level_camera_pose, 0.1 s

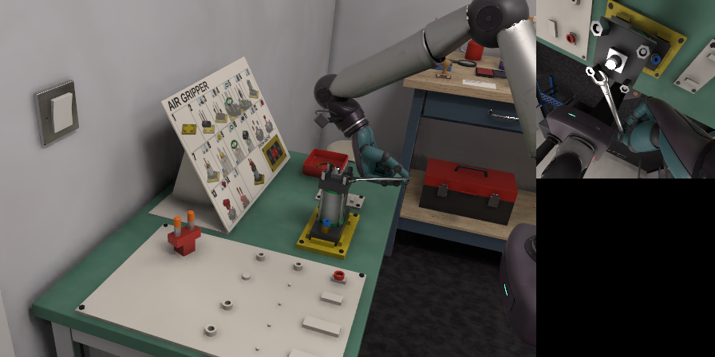R 305 457 930, 82 10 -57, -10 99 3, 0, tips 16 41 124, 16 53 125, 6 45 63, -10 43 56, -22 42 51. Base. Camera 588, 3 46 89, 100 -6 0
R576614482582510443490599503000t500500500i500500500m500500500r500500500l500500500 B500500500

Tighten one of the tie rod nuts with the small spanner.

R574614481581509443490599503000t501512496i502488495r500499500
